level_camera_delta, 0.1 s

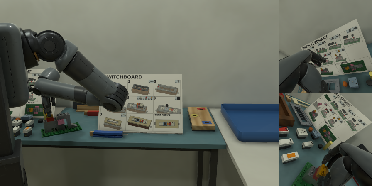R -462 420 1182, 0 100 -1, -43 1 90, 31, tips 16 23 124, 26 70 125, 6 70 125, -14 43 56. L -655 243 1281, 0 100 0, 38 0 -92, 96, tips 17 13 122, 29 -106 123, 6 -107 125, -18 -107 121. Base. Camera 1286, -1 27 96, 100 3 0

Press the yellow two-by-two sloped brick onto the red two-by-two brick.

R500482518499502503514t501491500i501508500m500509500r500499505 L500500500 B500500500
